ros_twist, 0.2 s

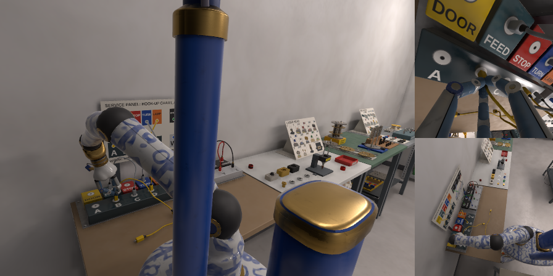R 612 108 87, 1 -27 -96, 2 -96 27, 2, tips 0 -5 146, 8 5 147, -10 5 147. Base. Camera -272 291 611, 76 -57 -30, -58 -81 6

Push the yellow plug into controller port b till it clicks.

twist: {linear: {x: 0.003, y: 0.013, z: -0.018}, angular: {x: 0.00, y: 0.00, z: 0.00}}
gripper: {position: 0.000}
thumb: {thumb_x: 0.000, thumb_y: -0.009, thumb_z: 0.005}
index: {index_x: 0.010, index_y: 0.006, index_z: 0.007}
middle: {middle_x: -0.013, middle_y: 0.005, middle_z: 0.007}
cmd_vel: {linear: {x: 0.000, y: 0.000}, angular: {z: 0.00}}
